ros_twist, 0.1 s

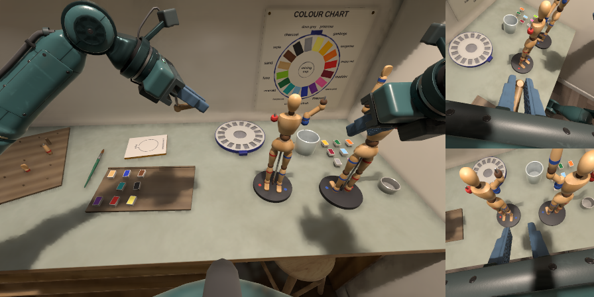R 409 -258 334, 58 3 -82, 6 -100 0, 28. L 490 47 343, 26 -66 -71, -93 -37 0, 15. Base. Head 0 41. Camera 114 0 547, 75 0 -66, 0 -100 0

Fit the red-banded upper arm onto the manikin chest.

right_twist: {linear: {x: 0.000, y: 0.000, z: 0.000}, angular: {x: 0.00, y: 0.00, z: 0.00}}
right_gripper: {position: 0.028}
left_twist: {linear: {x: 0.041, y: -0.097, z: 0.001}, angular: {x: 0.01, y: 0.01, z: -0.29}}
left_gripper: {position: 0.000}
cmd_vel: {linear: {x: 0.000, y: 0.000}, angular: {z: 0.00}}
head: {pan: 0.00, tilt: 0.00}
